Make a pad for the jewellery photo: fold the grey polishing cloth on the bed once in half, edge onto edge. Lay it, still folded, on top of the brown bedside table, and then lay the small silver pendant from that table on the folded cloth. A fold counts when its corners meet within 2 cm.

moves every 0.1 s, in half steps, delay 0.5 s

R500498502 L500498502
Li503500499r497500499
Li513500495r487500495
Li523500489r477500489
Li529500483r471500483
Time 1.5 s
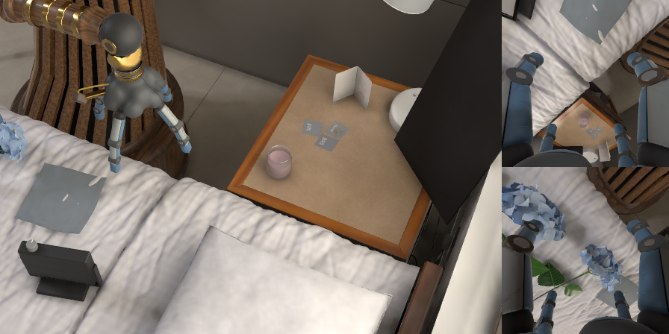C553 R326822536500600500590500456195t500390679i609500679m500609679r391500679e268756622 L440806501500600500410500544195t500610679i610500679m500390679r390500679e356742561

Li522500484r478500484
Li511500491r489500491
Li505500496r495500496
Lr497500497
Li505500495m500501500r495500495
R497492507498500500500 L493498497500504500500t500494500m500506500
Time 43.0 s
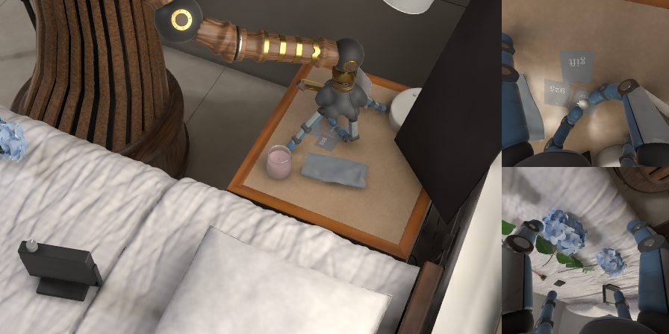C553 R308810560501591458590480460195t500390679i609500679m500609679r391500679e239779661 L559878558500600500454500589021t500520662i646500658m500480662r358500661e460774555

L498486500i492500506r505500504
L500482502t500497498i492500506r506500505
L500480502i492500506m500505497r506500504
L500476502i492500505r505500503
L500472502i492500505r504500503
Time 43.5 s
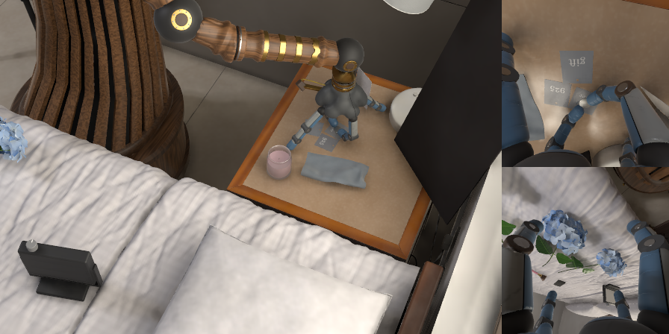C553 R308810560501591458590480460195t500390679i609500679m500609679r391500679e239779661 L559878558500600500454500589015t500517663i645500658m500482663r358500661e460774555

L500468502i492500505r507500504
L500464502i493500504r506500504
L500466502i493500504r503500502
L500470500r503500502
L500482500r502500501
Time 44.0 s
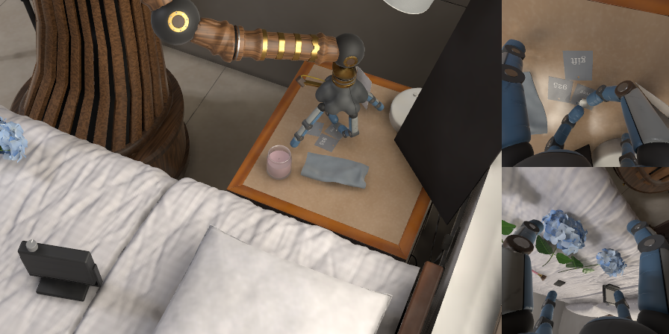C553 R308810560501591458590480460195t500390679i609500679m500609679r391500679e239779661 L559874558500600500454500589015t500517663i633500668m500482662r367500668e459774554

hold
hold
L500488488500490500500r501500500e503488484
L499478473500482500500
L496472456500476500500r503500501
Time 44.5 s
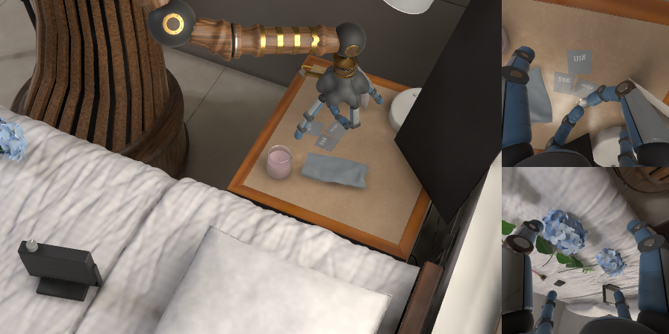C553 R308810560501591458590480460195t500390679i609500679m500609679r391500679e239779661 L559865558500600500454500589015t500517663i622500674m500482662r373500672e457773551

L495474444500472500500r503500502
L492478437500470500500
L488488438500468502500
L484496438500468500500e492478468
L482504437500468500500
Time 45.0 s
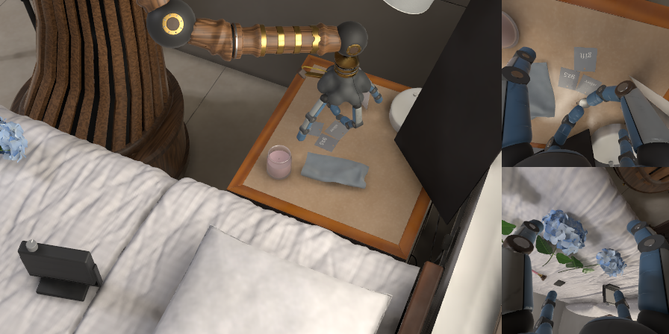C553 R308810560501591458590480460195t500390679i609500679m500609679r391500679e239778661 L559862555500600500448500585015t500517663i621500674m500482662r376500673e457771548

L481514441500470500500
L484526454500476500500
L490544469500486500500
L493558482
L495554493
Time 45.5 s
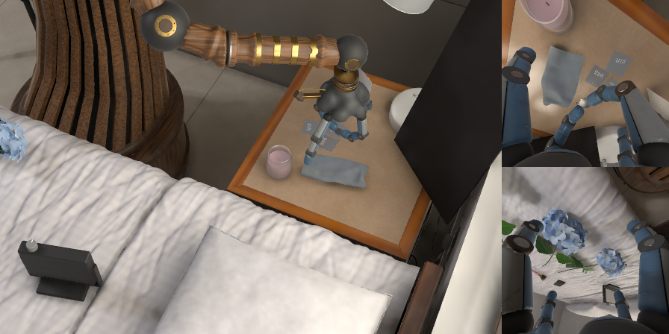C553 R308810560501591458590480461195t500390679i609500679m500609679r391500679e239778661 L556859538500600500425500566015t500517663i621500674m500482662r378500675e454766540

L498538500
L500518502
hold
hold
L499498504
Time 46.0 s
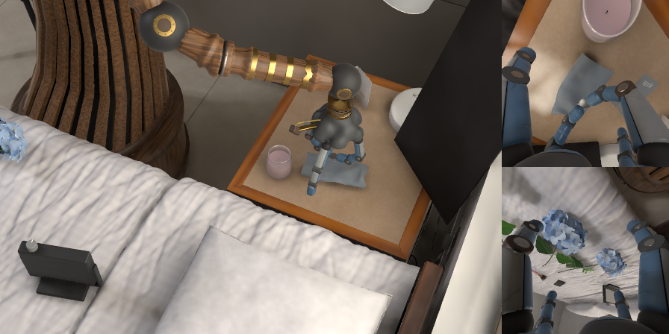C553 R308810560501591458590480461195t500390679i609500679m500609679r391500679e239778661 L552869526500600501414499551015t500517663i621500674m500482662r379500675e455765539

hold
hold
L499498504
hold
hold
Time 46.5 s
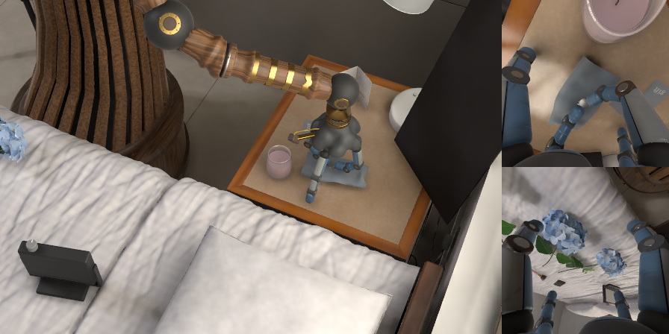C553 R308810560501591458590480460195t500390679i609500679m500609679r391500679e239778661 L552874526500600500414500551015t500517663i621500674m500482662r379500675e457766541

hold
L500498502
L500502502
L500506502
L500508502
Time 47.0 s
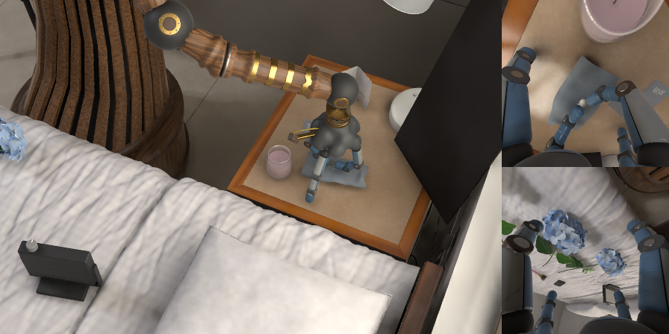C553 R308810560501591458590480460195t500390679i609500679m500609679r391500679e239778661 L552875526500600500414500551015t500517663i621500674m500482662r379500675e457766542

L500506502
L498506502
L500498502
hold
hold
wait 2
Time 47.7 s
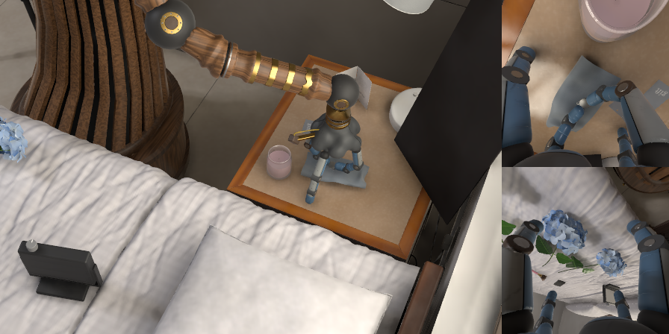C553 R308810560501591458590480460195t500390679i609500679m500609679r391500679e239778661 L552876527500600500414500551015t500517663i622500674m500482662r378500675e458766542

hold
L498500500r499500499
Lt500499498i502500499m500503497r498500499
Lt500504499i506500497m500498499r490500494
Lt500509500i514500491m500492500r484500489
Lt500510501i520500486m500490501r480500485
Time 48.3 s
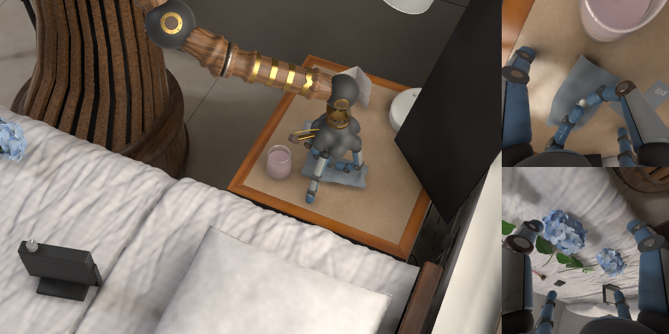C553 R308810560501591458590480460195t500390679i609500679m500609679r391500679e239778661 L553876527500600500414500551015t500517663i622500674m500482662r378500675e457766542

Li518500487
Li510500493m500496501
L500496502498500500500i504500497
L500494502
L498486502r499500499
L500472502
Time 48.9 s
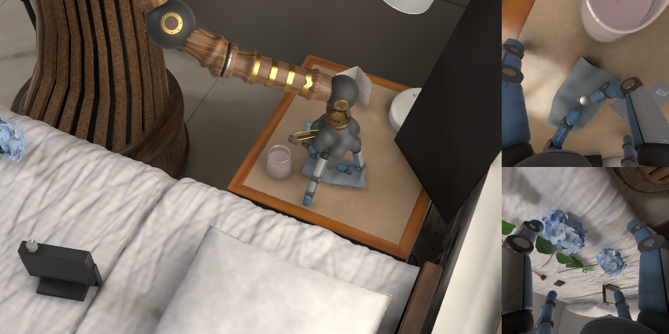C553 R308810560501591458590480460195t500390679i609500679m500609679r391500679e239778661 L552876526500600500414500551032t500527663i639500663m500475662r359500662e458766542

L499452504
L497434504
L493416505
L486404508e470484468
L472404519e457488467
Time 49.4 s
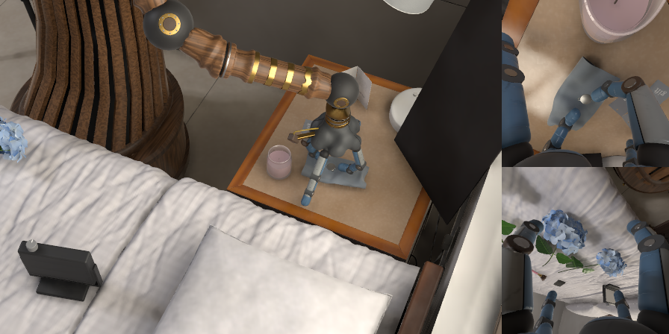C553 R308810560501591458590480460195t500390679i609500679m500609679r391500679e239778661 L552874526500600499414500551036t500528663i645500658m500473663r355500658e456766542

L458412528
L451428531
L450444529
L458462526
L471474521
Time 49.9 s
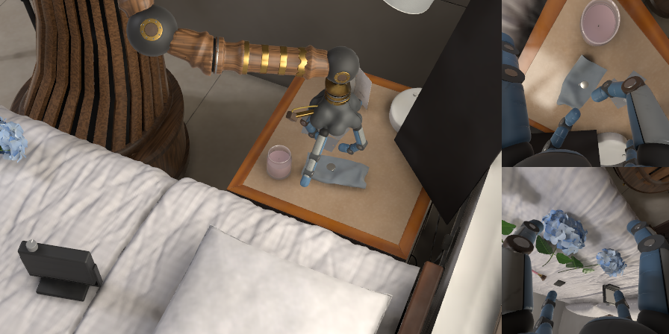C553 R308810560501591458590480460195t500390679i609500679m500609679r391500679e239778661 L550853527501600499414501551036t500528663i645500658m500472663r354500657e449764535

L486486511
hold
hold
hold
hold
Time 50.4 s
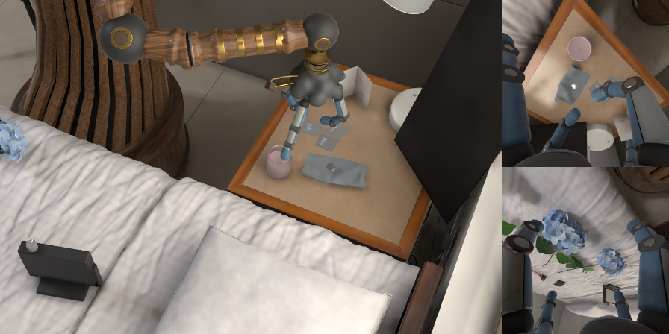C553 R308810560501591458590480460195t500390679i609500679m500609679r391500679e239778661 L538837535501600499414502551036t500528663i645500658m500472663r354500657e434767532

hold
L498496502
hold
hold
hold
hold
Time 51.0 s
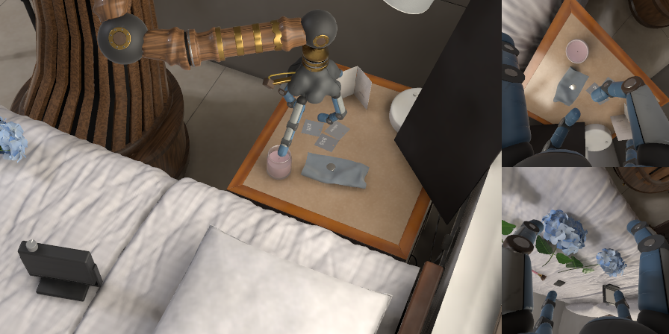C553 R308810560501591458590480460195t500390679i609500679m500609679r391500679e239778661 L537836535500600500414500551036t500528663i645500658m500472663r354500657e433767532

hold
hold
hold
hold
hold
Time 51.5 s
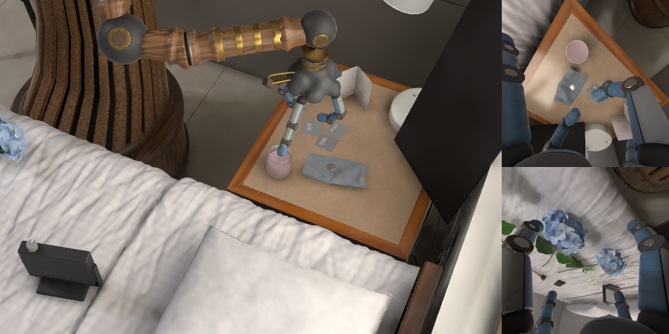C553 R308810560501591458590480460195t500390679i609500679m500609679r391500679e239778661 L537836535500600500414500551036t500528663i645500658m500472663r354500657e433767532

hold
hold
hold
hold
hold
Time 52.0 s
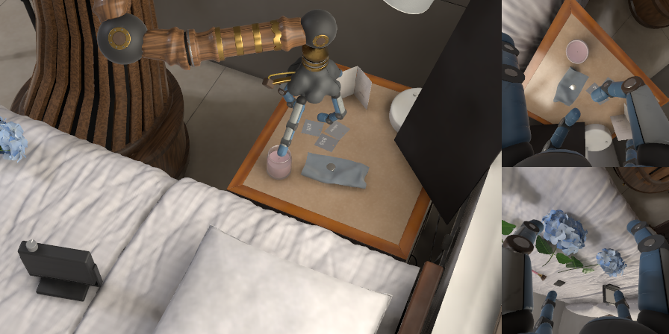C553 R308810560501591458590480460195t500390679i609500679m500609679r391500679e239778661 L537836535500600500414500551036t500528663i645500658m500472663r354500657e433767532

done
